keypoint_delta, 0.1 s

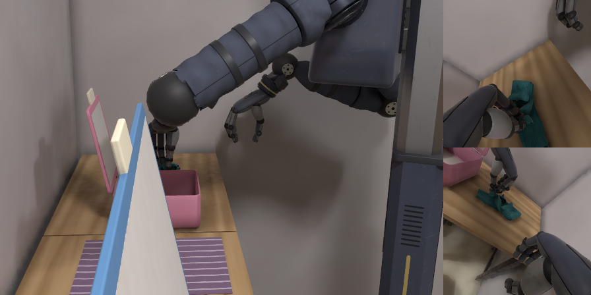R 71 426 1561, 1 100 1, -100 1 0, 38, tips 15 20 124, 21 73 125, 4 73 125, -12 74 121, -28 76 109. L -129 451 1406, 0 100 0, 33 0 -95, 0, tips 14 -40 126, 19 -53 126, 5 -51 126, -12 -47 122, -28 -49 110. Base. Camera 510, 0 28 96, 100 -1 0

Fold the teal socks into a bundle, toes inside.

R500500500505500500496500500t500500500i500500500m500501500r500500500l500500500 L499497502499500500499500500t504469486i500518493m500509495r500500500l500500500 B500500500
